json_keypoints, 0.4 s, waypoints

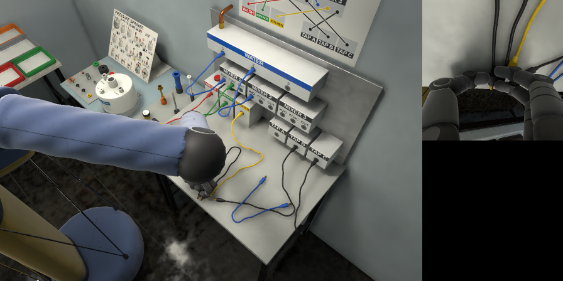R 556 -444 810, -6 -27 -96, 31 -92 24, 7, tips 0 -16 159, 15 12 160, -15 15 160. Base. Camera 254 -969 1961, 35 49 -80, 76 -64 -6
{"arm": {"points": [563.4, -411.2, 925.4, 551.7, -431.6, 807.0, 560.1, -456.2, 813.5], "thumb": [0.0, -16.1, 159.0], "index": [15.2, 11.9, 159.9], "middle": [-15.2, 14.6, 160.1]}, "base": [0.0, 0.0, 0.000]}

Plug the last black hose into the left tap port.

{"arm": {"points": [565.8, -402.4, 931.2, 553.6, -421.9, 813.0, 559.4, -440.6, 817.1], "thumb": [0.0, -12.8, 156.3], "index": [15.2, 11.2, 159.3], "middle": [-15.2, 11.1, 158.6]}}
